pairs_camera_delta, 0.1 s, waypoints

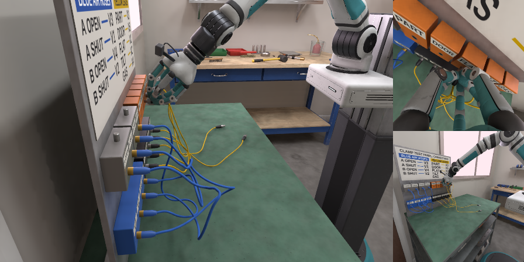R -120 -97 727, -69 68 26, 13 -24 96, 4, tips 0 -8 144, 9 -3 145, 4 6 144, -5 14 146, -12 -9 146. Base. Camera 520, 1 -90 -45

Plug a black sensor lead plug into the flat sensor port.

position x=-4 y=-1 z=-1 rotation rx=+0.2 ry=-0.6 rz=+0.2 grip=-4 thumb thumb_x=+0 thumb_y=+7 thumb_z=-4 index index_x=-12 index_y=+4 index_z=-8 middle middle_x=-6 middle_y=-10 middle_z=-7 ring ring_x=+5 ring_y=-16 ring_z=-9 little little_x=+13 little_y=+10 little_z=-9 | base forward=+0 left=+0 turn_left=-0.1
